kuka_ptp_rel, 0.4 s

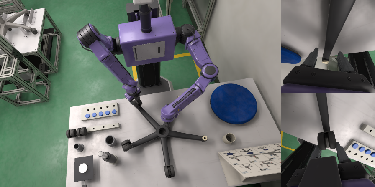R joints 155 10 24 134 -27 -36 23, 355 -145 140, 0 1 -100, 60 -80 0, 50. L joints 82 19 82 80 -27 -141 -101, 440 109 85, -44 33 -83, -61 -79 1, 62. Torso joints 656. Base. Camera 862 -68 1211, -45 -3 -89, 13 99 -9

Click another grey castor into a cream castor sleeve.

R: PTP_REL {A1 -0.02, A2 0.03, A3 -0.05, A4 0.01, A5 -0.04, A6 0.04, A7 -0.04}
R: GRIP(39.6)
L: PTP_REL {A1 -5.83, A2 4.50, A3 0.45, A4 5.19, A5 -8.57, A6 4.98, A7 -1.79}
L: GRIP(58.3)
